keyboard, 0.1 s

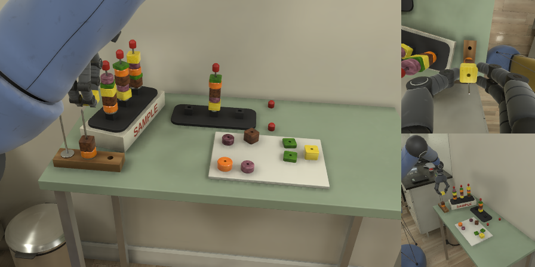R -249 475 872, 1 100 -2, -11 -2 -99, 29, tips 0 -26 176, 15 25 178, -15 26 178. Base. Camera 674, 1 56 83, 100 -1 0

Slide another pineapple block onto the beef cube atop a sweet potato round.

> a6 f2 s1 x15
